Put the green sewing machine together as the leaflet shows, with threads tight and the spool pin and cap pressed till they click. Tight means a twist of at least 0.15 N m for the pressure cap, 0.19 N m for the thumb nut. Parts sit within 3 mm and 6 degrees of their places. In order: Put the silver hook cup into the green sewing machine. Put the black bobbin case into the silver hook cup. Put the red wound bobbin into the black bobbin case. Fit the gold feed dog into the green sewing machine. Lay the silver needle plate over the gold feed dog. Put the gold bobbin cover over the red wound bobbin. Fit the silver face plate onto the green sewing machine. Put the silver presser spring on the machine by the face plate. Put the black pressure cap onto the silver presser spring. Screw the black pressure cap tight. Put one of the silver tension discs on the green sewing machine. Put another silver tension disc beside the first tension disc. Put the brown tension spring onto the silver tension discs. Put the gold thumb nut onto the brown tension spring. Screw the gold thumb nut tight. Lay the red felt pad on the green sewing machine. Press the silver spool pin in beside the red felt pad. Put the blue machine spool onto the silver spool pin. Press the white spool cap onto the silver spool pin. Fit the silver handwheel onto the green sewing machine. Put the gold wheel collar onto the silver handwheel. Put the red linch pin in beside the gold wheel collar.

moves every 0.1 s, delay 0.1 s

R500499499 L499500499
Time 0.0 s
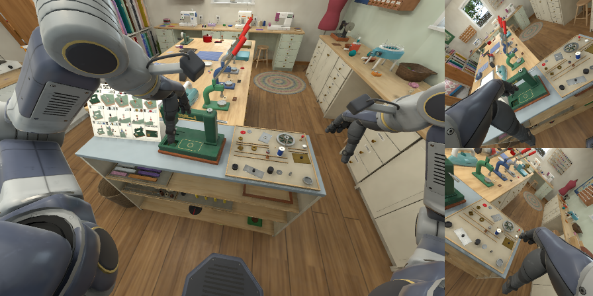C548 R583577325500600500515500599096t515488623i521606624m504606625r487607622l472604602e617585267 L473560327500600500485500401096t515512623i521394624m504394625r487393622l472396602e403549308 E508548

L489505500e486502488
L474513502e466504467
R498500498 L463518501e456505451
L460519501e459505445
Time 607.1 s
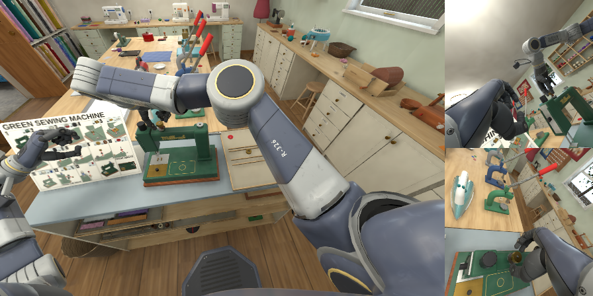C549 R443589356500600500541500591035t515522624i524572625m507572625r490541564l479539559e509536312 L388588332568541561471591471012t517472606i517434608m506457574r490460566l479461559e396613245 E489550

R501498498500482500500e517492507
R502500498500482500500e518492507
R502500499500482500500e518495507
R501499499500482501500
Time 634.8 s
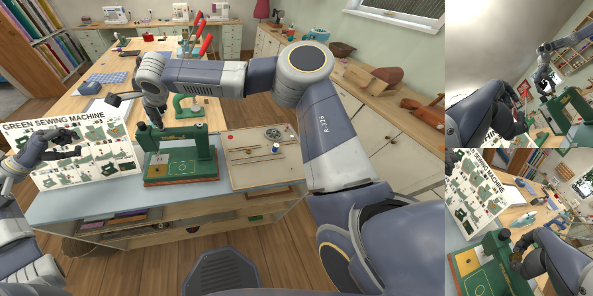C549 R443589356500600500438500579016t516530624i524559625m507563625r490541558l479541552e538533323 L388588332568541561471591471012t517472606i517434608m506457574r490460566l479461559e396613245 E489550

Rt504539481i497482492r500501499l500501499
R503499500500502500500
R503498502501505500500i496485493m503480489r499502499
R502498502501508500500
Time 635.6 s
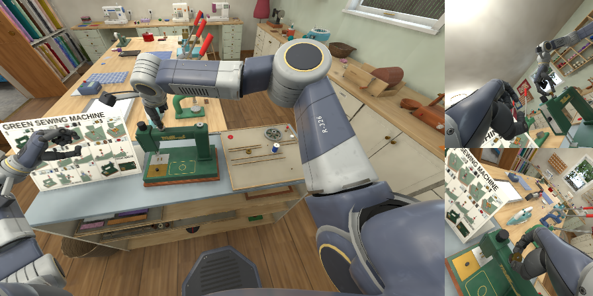C549 R443589356500600500448500585016t514530624i523559624m510563625r490543556l478542551e536532322 L388588332568541561471591471012t517472606i517434608m506457574r490460566l479461559e396613245 E489550

R503498501500501500500
hold
hold
R503499501501504500500
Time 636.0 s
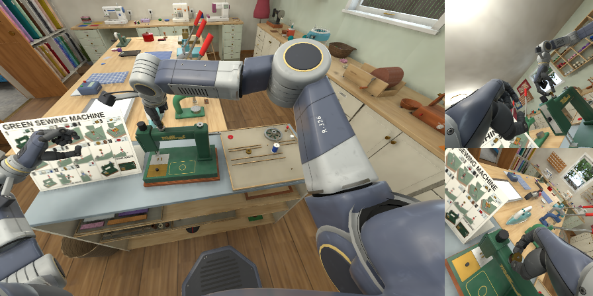C549 R443589356500600500448500586016t514530624i523559624m510563625r490543556l478542551e536532322 L388588332568541561471591471012t517472606i517434608m506457574r490460566l479461559e396613245 E489550

R503499501501507500500
R503499501500508499500
R503500502500508499500t508539481i498485494m495477489e491497496
R503500502500506500500
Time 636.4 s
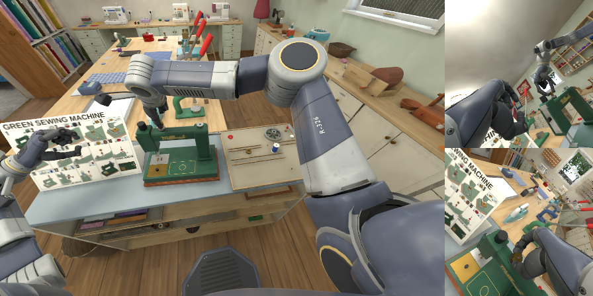C549 R443589356500600500456500590016t512530624i523558624m510563625r490543556l478542551e534531322 L388588332568541561471591471012t517472606i517434608m506457574r490460566l479461559e396613245 E489550

hold
Rt508539480m505483491
hold
hold
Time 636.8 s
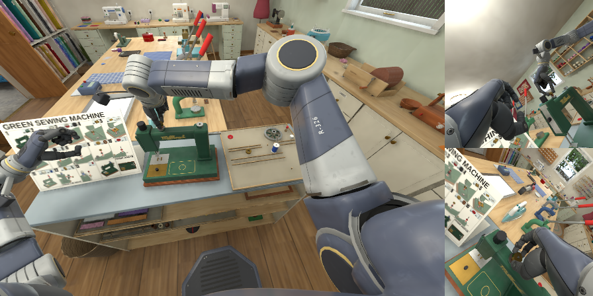C549 R443589356500600500459500591014t516530624i524558624m503561624r490543556l478542551e532530321 L388588332568541561471591471012t517472606i517434608m506457574r490460566l479461559e395613246 E489550

Rt505539480i496484493m500481490
hold
R500499500500503500500
R502499500500507500500i496485494m495478489e494504500
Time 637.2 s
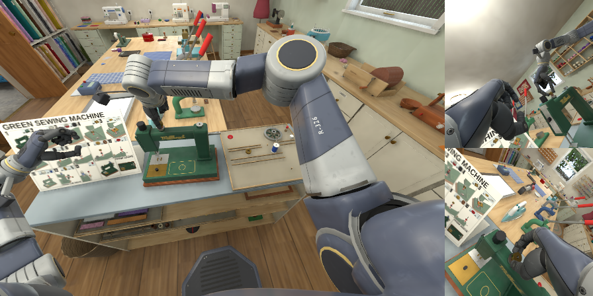C549 R443589356500600500461500592016t516529624i524558624m511562625r490543556l478542551e532530321 L388588332568541561471591471012t517472606i517434608m506457574r490460566l479461559e395612245 E489550

R502499500501508500500e493507501
R503499500501508500500e493506501
Rm505483492
R503499501500503500500
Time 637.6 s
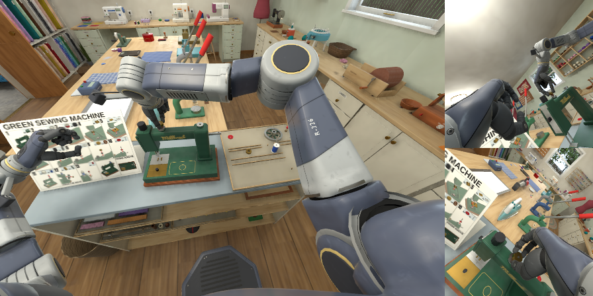C549 R443589356500600500469500595013t514531623i523558625m499560624r490543556l478542551e530532321 L388588332568541561471591471012t517472606i517434608m506457574r490460566l479461559e396613245 E489550

hold
Ri497483493m501480489
R501499500500500500500
R501499500
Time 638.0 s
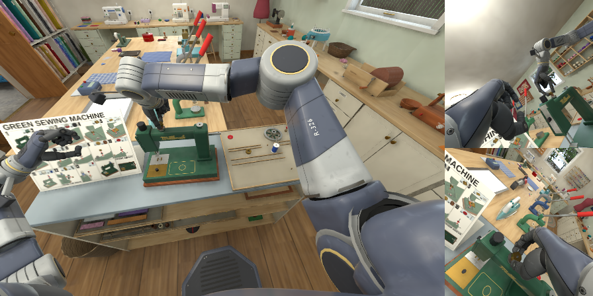C549 R443589356500600500471500596016t516530624i526559625m509563625r490543556l478542551e530532321 L388588332568541561471591471012t517472606i517434608m506457574r490460566l479461559e395613245 E489550

Rt505539481i495485494m494477488
R502499500500503500500
R503500501500506500500
R504500501500509500500
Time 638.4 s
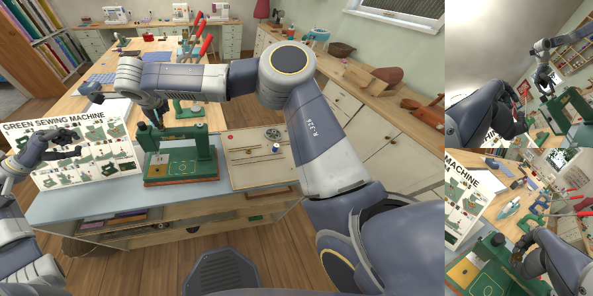C549 R443589356500600500474500597014t514530624i524558625m503562625r490543556l478542551e529532321 L388588332568541561471591471012t517472606i517434608m506457574r490460566l479461559e396613245 E489550

R504500501500512500500t508539481i497485493m502480489
R504500501500512500500
R504499501500510499500
R504499501500506499500
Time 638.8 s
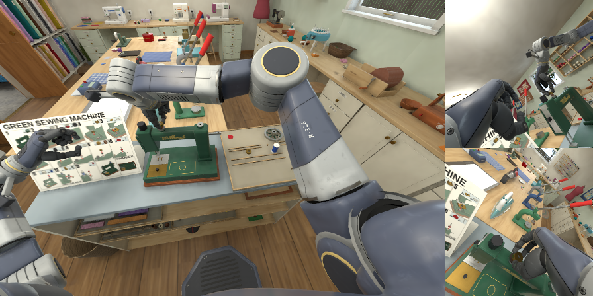C549 R443589356500600500487500599013t513531623i524558625m499560624r490543556l478542551e526533320 L388588332568541561471591471012t517472606i517434608m506457574r490460566l479461559e396613245 E489550

R504499501500503500500
hold
hold
Rt505524491i497490496m505486493
Rt501504499i499498499m501498499
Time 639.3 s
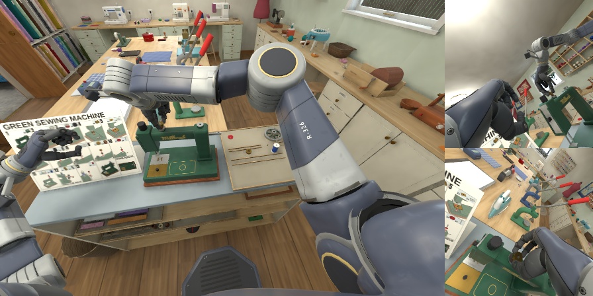C549 R443589356500600500490500600013t513531623i524558625m499560624r490543556l478542551e525533319 L388588332568541561471591471012t517472606i517434608m506457574r490460566l479461559e396613245 E489550

Rt500499500i500501500m499501500
Rt500498500i500502500m498502500
Rt500498499i500504500m498503500
Rt501495499i500507500m500507500r500499501l500499501
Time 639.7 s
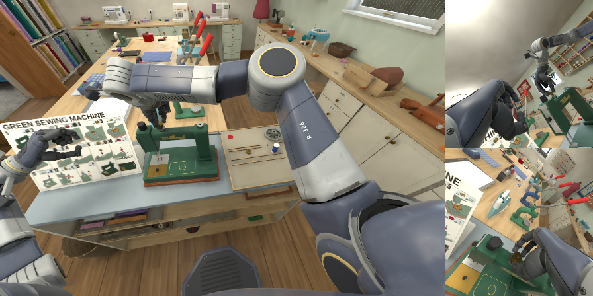C549 R443589356500600500491500600019t513527624i525561625m499562624r490543556l478542551e525533319 L388588332568541561471591471012t517472606i517434608m506457574r490460566l479461559e396613245 E489550

Rt501493500i500512500m502509501r500499502l500500503
Rt502493501i499509501m504507501r500498506l500499504
Rt501497501m505504501r500499504l501498506
hold
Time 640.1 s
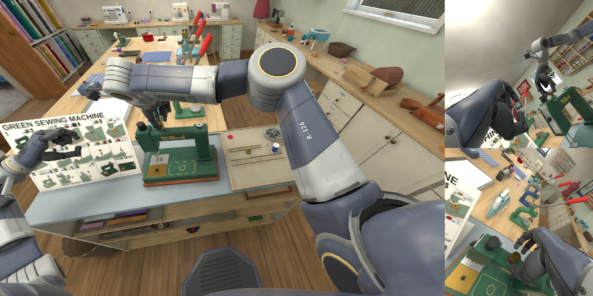C549 R443589356500600500491500600037t514520624i524572625m501571625r490541560l478541554e524533319 L388588332568541561471591471012t517472606i517434608m506457574r490460566l479461559e396613245 E489550

R501500499500498500500t500502500m503501500r500498503l500499502
R501500499500495500500m503501500r500498503l500500502
R502499499500490500500r500499503
R502499499500485500500e513499504
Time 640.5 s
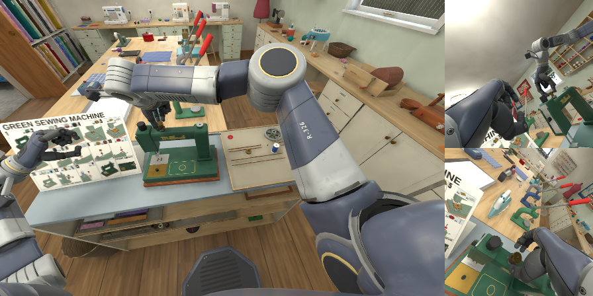C549 R443589356500600500486500599036t515521624i524572626m506572625r490539564l478540558e527533320 L388588332568541561471591471012t517472606i517434608m506457574r490460566l479461559e396613245 E489550

R502500499500483500500r500501501e515500504
R502500498500482500500r500501501l501499501e515503506
R501499498500481501500r500501501e516505506
R501499499500481501500e515506506
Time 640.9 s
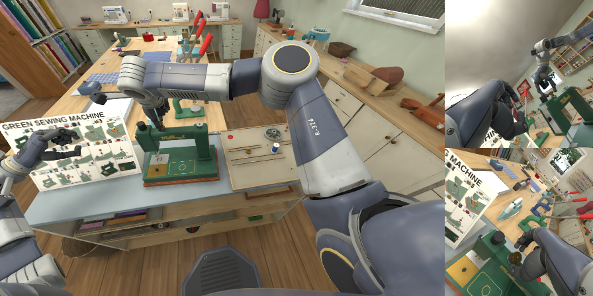C549 R443589356501600500464500593036t515521624i524572626m506573625r490540565l478540559e532533321 L388588332568541561471591471012t517472606i517434608m506457574r490460566l479461559e396613245 E489550

R502500498500481500500r500500501e513508506
R502499499500481500500e512509506
R502500499500481501500e511511505
R502500499500482501500e510512505
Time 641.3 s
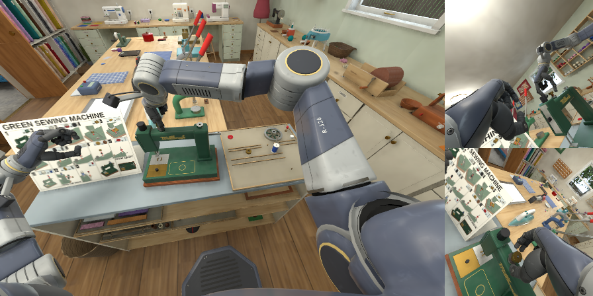C549 R443589356500600500435500576036t515521624i524572626m506573625r490540566l479539560e539536324 L388588332568541561471591471012t517472606i517434608m506457574r490460566l479461559e395613245 E489550

R502500499500482500500e507513505
R501499499500481500500e505513505
R501500498500481500500
R501499499500481500500
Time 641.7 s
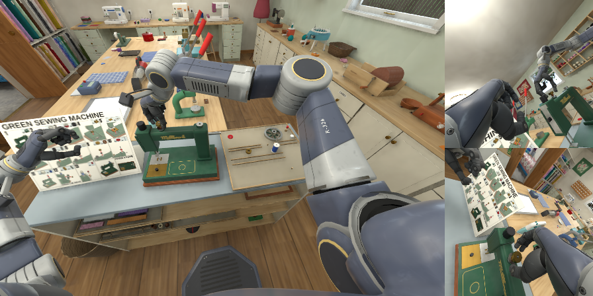C549 R443589356500600500419500558036t515521624i524572626m506573625r490540566l479539560e542540326 L388588332568541561471591471012t517472606i517434608m506457574r490460566l479461559e395612245 E489550

R501500499500483500500
R502500499500487500500
R502499499500491500500
hold
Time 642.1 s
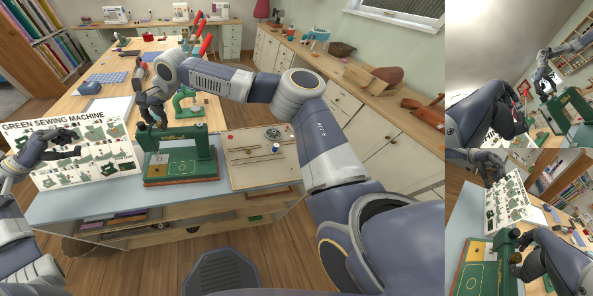C549 R443589356500600500407500536036t515521624i524572626m506573625r490540566l479539560e543546327 L388588332568541561471591471012t517472606i517434608m506457574r490460566l479461559e395612245 E489550

hold
hold
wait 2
R501500498
hold
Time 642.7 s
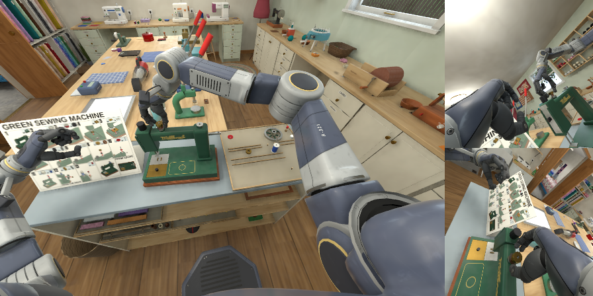C549 R443589356500600500406500533036t515521624i524572626m506573625r490540566l479539560e542547327 L388588332568541561471591471012t517472606i517434608m506457574r490460566l479461559e395612245 E489550

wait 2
Rt500504501i500494500m500495500
hold
Rt500505500i500493500m500494500
Rt500506500i500493500m500494500
